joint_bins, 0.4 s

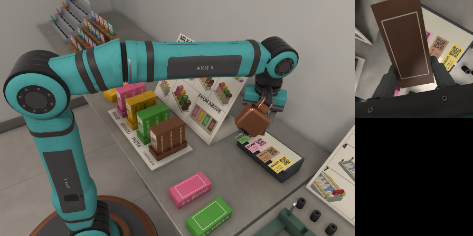R joints 20 -2 96 3 84 120, 610 -191 180, 4 4 -100, 64 -77 0, 55. Base. Camera 80 -555 694, 42 64 -64, 84 -54 0

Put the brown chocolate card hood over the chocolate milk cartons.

130 118 136 130 133 71 121 128 128 128
